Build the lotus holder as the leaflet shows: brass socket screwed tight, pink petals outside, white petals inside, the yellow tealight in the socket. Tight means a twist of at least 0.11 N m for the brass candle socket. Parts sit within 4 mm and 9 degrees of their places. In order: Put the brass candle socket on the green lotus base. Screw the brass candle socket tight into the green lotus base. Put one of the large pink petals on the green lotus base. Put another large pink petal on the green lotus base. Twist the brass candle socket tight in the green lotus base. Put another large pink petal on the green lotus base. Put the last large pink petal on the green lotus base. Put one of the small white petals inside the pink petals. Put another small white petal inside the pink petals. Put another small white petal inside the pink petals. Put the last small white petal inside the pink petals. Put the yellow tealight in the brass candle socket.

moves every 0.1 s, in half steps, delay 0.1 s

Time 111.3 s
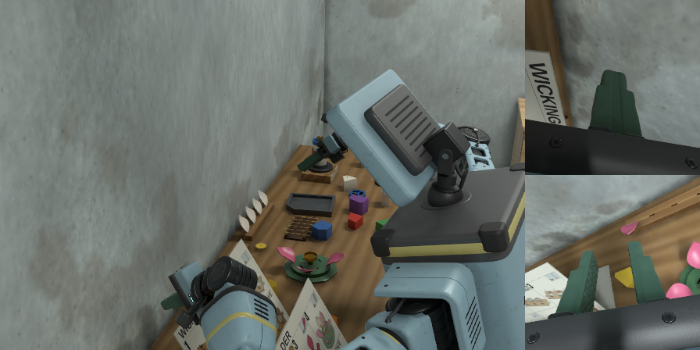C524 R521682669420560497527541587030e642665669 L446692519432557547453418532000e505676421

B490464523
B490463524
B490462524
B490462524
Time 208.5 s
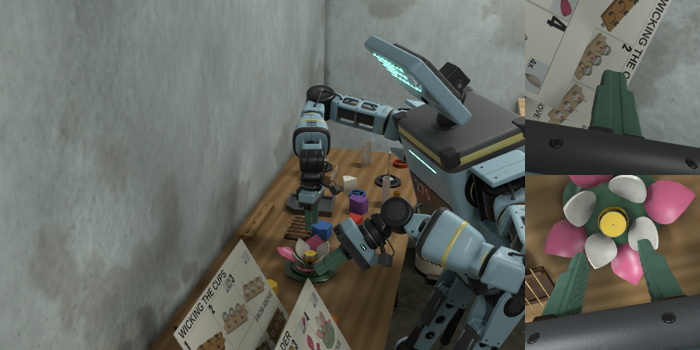C524 R531735679500600500463500407047e543658753 L523692547418557491443418494000e630676509

L500500500500500500540
L500500500500500500540
L500500500500500500540
L500500500500500500540
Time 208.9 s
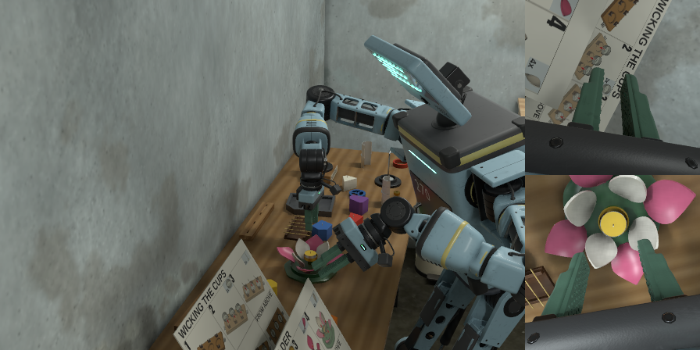C524 R531735679500600500463500407047e543658753 L523692547418557491443418494032e630676509

L500500500500500500528
hold
hold
hold
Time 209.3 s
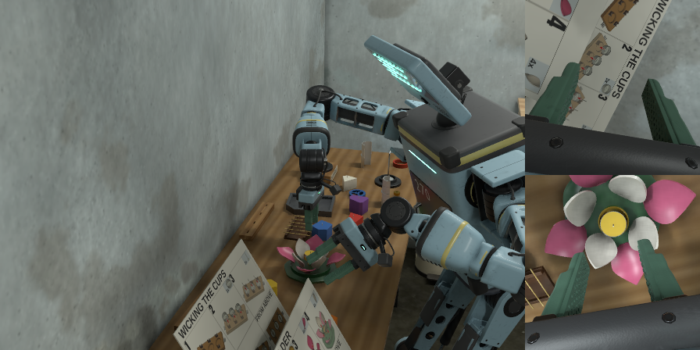C524 R531735679500600500463500407047e543658753 L523692547418557491443418494060e630676509

hold
hold
hold
hold
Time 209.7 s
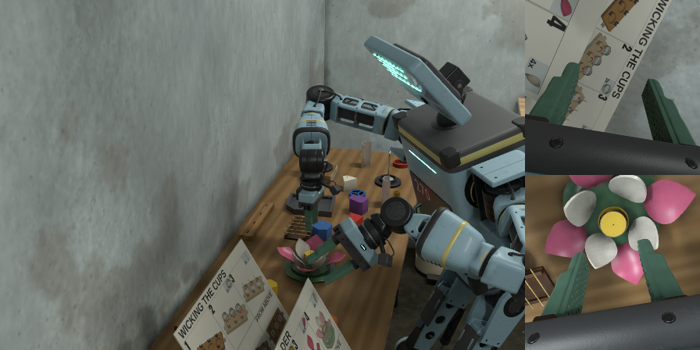C524 R531735679500600500463500407047e543658753 L523692547418557491443418494060e630676509

hold
hold
hold
hold
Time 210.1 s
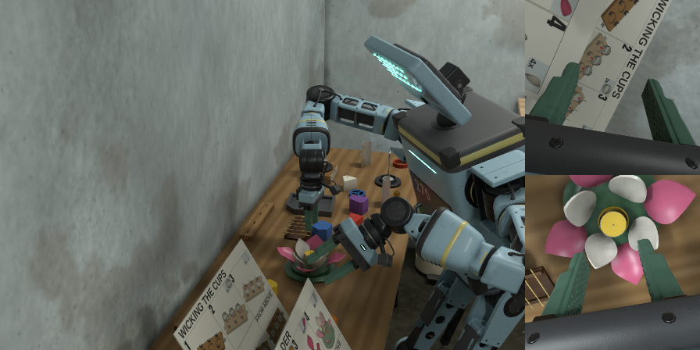C524 R531735679500600500463500407047e543658753 L523692547418557491443418494060e630676509

done
